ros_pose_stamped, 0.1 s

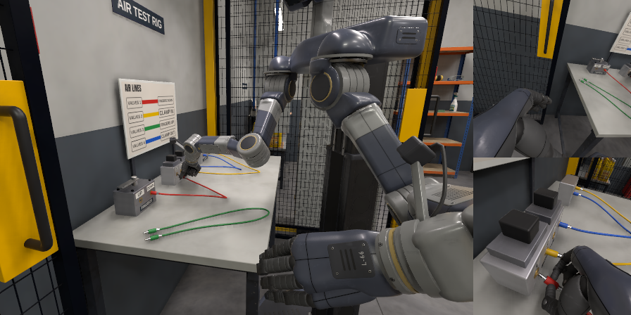R 487 -382 30, 44 -7 -90, -35 -93 -10, 1, tips 19 35 106, 19 57 108, 6 45 62, -10 43 55, -22 42 50. L 257 471 191, -9 -71 -69, -99 13 0, 96, tips 15 12 123, 21 -106 124, 4 -106 125, -13 -107 122, -28 -104 102. Base. Camera 403 766 430, -15 -96 -26, -99 15 0
right_pose: {position: {x: 0.4874, y: -0.3824, z: 0.0301}, orientation: {x: -0.956, y: 0.185, z: -0.227, w: 0.009}}
right_gripper: {position: 0.0008}
right_thumb: {thumb_x: 0.0188, thumb_y: 0.0352, thumb_z: 0.1057}
right_index: {index_x: 0.0187, index_y: 0.0568, index_z: 0.1076}
right_middle: {middle_x: 0.0064, middle_y: 0.0452, middle_z: 0.0621}
right_ring: {ring_x: -0.0099, ring_y: 0.0433, ring_z: 0.0555}
right_little: {little_x: -0.0219, little_y: 0.0420, little_z: 0.0504}
left_pose: {position: {x: 0.2568, y: 0.4711, z: 0.1910}, orientation: {x: 0.607, y: -0.692, z: 0.257, w: 0.294}}
left_gripper: {position: 0.0960}
left_thumb: {thumb_x: 0.0150, thumb_y: 0.0120, thumb_z: 0.1231}
left_index: {index_x: 0.0211, index_y: -0.1057, index_z: 0.1242}
left_middle: {middle_x: 0.0040, middle_y: -0.1062, middle_z: 0.1253}
left_ring: {ring_x: -0.0125, ring_y: -0.1069, ring_z: 0.1215}
left_little: {little_x: -0.0281, little_y: -0.1044, little_z: 0.1022}
base: {forward: 0.0000, left: 0.0000, turn_left: 0.000}

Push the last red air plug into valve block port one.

right_pose: {position: {x: 0.4911, y: -0.3849, z: 0.0311}, orientation: {x: -0.957, y: 0.181, z: -0.225, w: 0.011}}
right_gripper: {position: 0.0000}
right_thumb: {thumb_x: 0.0187, thumb_y: 0.0462, thumb_z: 0.1007}
right_index: {index_x: 0.0208, index_y: 0.0458, index_z: 0.1017}
right_middle: {middle_x: 0.0064, middle_y: 0.0452, middle_z: 0.0626}
right_ring: {ring_x: -0.0101, ring_y: 0.0432, ring_z: 0.0556}
right_little: {little_x: -0.0219, little_y: 0.0424, little_z: 0.0501}
left_pose: {position: {x: 0.2569, y: 0.4711, z: 0.1910}, orientation: {x: 0.608, y: -0.692, z: 0.257, w: 0.293}}
base: {forward: -0.0001, left: 0.0000, turn_left: 0.000}
